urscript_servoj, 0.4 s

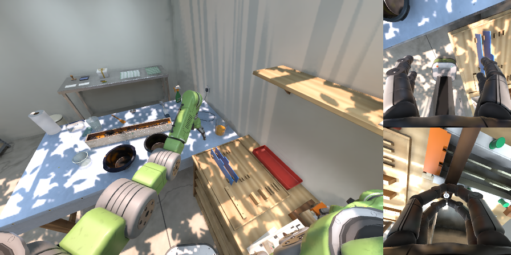R joints 74 -19 84 37 135 126 -159, 199 -601 151, -1 0 -100, -75 -66 1, 0, tips 19 -6 145, 18 4 146, -18 6 146, -18 -8 146. L joints -23 62 -6 59 114 154 -133, 635 -38 282, 0 0 -100, 0 -100 0, 126, tips 18 74 147, 18 -74 147, -18 -74 147, -18 74 147. Torso joints 843. Base. Camera 117 -8 845, 73 -4 -68, -6 -100 0
servoj([1.2835, -0.3332, 1.4585, 0.6387, 2.3550, 2.2045, -2.7804]) # right
rq_move(255) # right
set_thumb([0.019, -0.006, 0.145]) # right
set_index([0.018, 0.004, 0.146]) # right
set_middle([-0.018, 0.006, 0.146]) # right
set_ring([-0.018, -0.008, 0.146]) # right
servoj([-0.3997, 1.0857, -0.1038, 1.0292, 1.9975, 2.6944, -2.3150]) # left
rq_move(0) # left
set_thumb([0.018, 0.074, 0.147]) # left
set_index([0.018, -0.074, 0.147]) # left
set_middle([-0.018, -0.074, 0.147]) # left
set_ring([-0.018, 0.074, 0.147]) # left
set_torso([0.843])
set_base([0.000, 0.000, 0.0000])

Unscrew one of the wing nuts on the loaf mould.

servoj([1.2840, -0.3348, 1.4588, 0.6409, 2.3568, 2.2030, -2.7805]) # right
rq_move(193) # right
set_thumb([0.018, -0.022, 0.147]) # right
set_index([0.018, 0.023, 0.147]) # right
set_middle([-0.018, 0.023, 0.147]) # right
set_ring([-0.018, -0.023, 0.147]) # right
set_base([0.000, 0.000, 0.0002])
